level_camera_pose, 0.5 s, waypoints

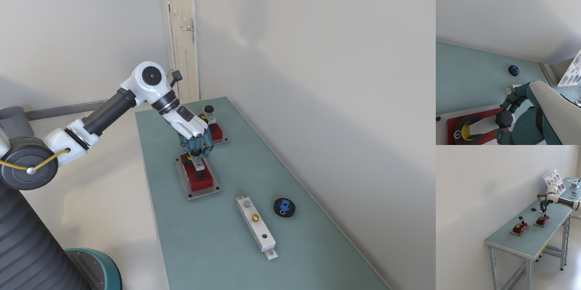R -63 432 529, -1 100 0, 93 0 -37, 35, tips 16 21 125, 24 71 125, 6 71 125, -10 41 60, -22 40 55. Base. Camera 548, 0 62 79, 100 0 0
R484608382499600500593500463035t500500500i500500500m500500500r500500500l500500500 B500500500

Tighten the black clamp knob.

R484608383500600500573500568035m500501501r500499506l501498504
